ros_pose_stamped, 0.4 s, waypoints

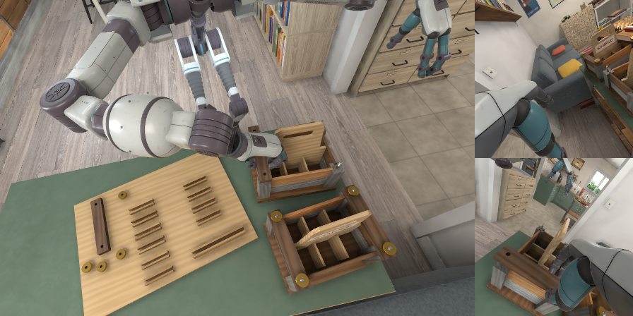R 790 -16 922, -2 2 -100, 18 98 1, 30, tips 22 33 153, 34 83 154, 9 83 154. L 679 499 1046, 0 1 -100, -100 -1 0, 119, tips 21 14 152, 30 -130 154, 6 -130 154. Camera 1088 -155 1523, -49 11 -86, 34 94 -7
right_pose: {position: {x: 0.7896, y: -0.0157, z: 0.9216}, orientation: {x: -0.088, y: -0.996, z: -0.008, w: 0.012}}
right_gripper: {position: 0.0296}
right_thumb: {thumb_x: 0.0218, thumb_y: 0.0326, thumb_z: 0.1529}
right_index: {index_x: 0.0337, index_y: 0.0827, index_z: 0.1545}
right_middle: {middle_x: 0.0091, middle_y: 0.0825, middle_z: 0.1542}
left_pose: {position: {x: 0.6793, y: 0.4985, z: 1.0459}, orientation: {x: -0.709, y: 0.705, z: 0.001, w: 0.003}}
left_gripper: {position: 0.1190}
left_thumb: {thumb_x: 0.0214, thumb_y: 0.0135, thumb_z: 0.1519}
left_index: {index_x: 0.0299, index_y: -0.1296, index_z: 0.1536}
left_middle: {middle_x: 0.0058, middle_y: -0.1301, middle_z: 0.1545}

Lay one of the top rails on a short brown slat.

right_pose: {position: {x: 0.7888, y: -0.0160, z: 0.8937}, orientation: {x: -0.088, y: -0.996, z: -0.009, w: 0.012}}
right_gripper: {position: 0.0160}
right_thumb: {thumb_x: 0.0254, thumb_y: 0.0659, thumb_z: 0.1414}
right_index: {index_x: 0.0317, index_y: 0.0658, index_z: 0.1495}
right_middle: {middle_x: 0.0081, middle_y: 0.0658, middle_z: 0.1480}
left_pose: {position: {x: 0.6798, y: 0.4980, z: 1.0460}, orientation: {x: -0.707, y: 0.707, z: 0.000, w: 0.000}}
